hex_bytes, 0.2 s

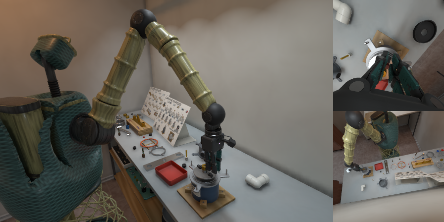R 159 484 678, 0 100 0, -73 0 -69, 13. Base. Camera 667, -2 32 95, 100 7 0

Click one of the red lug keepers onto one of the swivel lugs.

7EF7F48C4800800800FFF800800800
